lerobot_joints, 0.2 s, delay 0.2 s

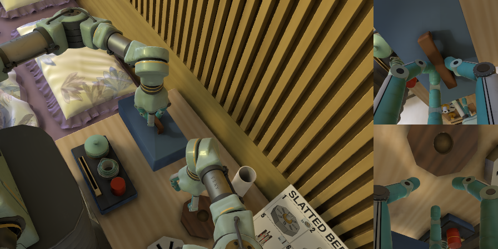R joints 91 34 -109 102 -118 85 42, 489 -162 859, 0 0 -100, -100 -3 0, 57, tips 0 -36 146, 31 19 146, -32 18 146. L joints 82 22 -76 101 -143 128 30, 489 65 966, 3 1 -100, 100 -2 3, 9, tips 0 23 146, 8 -4 143, -5 -4 143. Torso joints 363. Camera 182 -389 1741, 41 40 -82, 81 -57 13
{"right_j1.pos": 91.3, "right_j2.pos": 33.8, "right_j3.pos": -108.9, "right_j4.pos": 102.0, "right_j5.pos": -117.6, "right_j6.pos": 85.4, "right_j7.pos": 41.7, "right_grip.pos": 40, "right_thumb_x.pos": 0.0, "right_thumb_y.pos": -35.9, "right_thumb_z.pos": 146.3, "right_index_x.pos": 31.5, "right_index_y.pos": 18.6, "right_index_z.pos": 146.5, "right_middle_x.pos": -31.7, "right_middle_y.pos": 17.9, "right_middle_z.pos": 146.3, "left_j1.pos": 82.4, "left_j2.pos": 21.5, "left_j3.pos": -75.9, "left_j4.pos": 100.7, "left_j5.pos": -142.9, "left_j6.pos": 128.1, "left_j7.pos": 30.1, "left_grip.pos": 7, "left_thumb_x.pos": 0.0, "left_thumb_y.pos": 23.0, "left_thumb_z.pos": 145.6, "left_index_x.pos": 7.6, "left_index_y.pos": -4.1, "left_index_z.pos": 142.8, "left_middle_x.pos": -4.9, "left_middle_y.pos": -4.4, "left_middle_z.pos": 143.5, "t1.pos": 362.9}

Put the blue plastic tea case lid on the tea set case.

{"right_j1.pos": 91.0, "right_j2.pos": 33.8, "right_j3.pos": -109.0, "right_j4.pos": 101.9, "right_j5.pos": -117.8, "right_j6.pos": 85.1, "right_j7.pos": 41.8, "right_grip.pos": 40, "right_thumb_x.pos": 0.0, "right_thumb_y.pos": -36.8, "right_thumb_z.pos": 146.2, "right_index_x.pos": 31.6, "right_index_y.pos": 18.6, "right_index_z.pos": 146.4, "right_middle_x.pos": -31.8, "right_middle_y.pos": 17.9, "right_middle_z.pos": 146.2, "left_j1.pos": 82.6, "left_j2.pos": 23.5, "left_j3.pos": -75.6, "left_j4.pos": 112.4, "left_j5.pos": -141.3, "left_j6.pos": 130.0, "left_j7.pos": 38.8, "left_grip.pos": 7, "left_thumb_x.pos": 0.0, "left_thumb_y.pos": -7.5, "left_thumb_z.pos": 126.7, "left_index_x.pos": 0.6, "left_index_y.pos": 14.9, "left_index_z.pos": 132.8, "left_middle_x.pos": 4.1, "left_middle_y.pos": 15.6, "left_middle_z.pos": 131.5, "t1.pos": 366.0}
